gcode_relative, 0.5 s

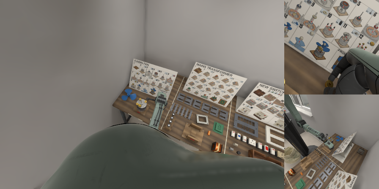R 564 -315 53, 7 8 -99, 76 -65 0, 6, tips 20 39 148, 21 74 149, 8 53 78, -13 50 70. Base. Head -17 57. Camera 97 -22 1001, 52 -16 -84, -30 -95 0

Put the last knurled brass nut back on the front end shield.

G91 G1 X-20.9 Y86.0 Z70.6 A0.0 B0.0 C0.0 S0.0
M100 (middle) 0.1 0.6 -1.7
M100 (ring) 0.0 0.8 -1.0
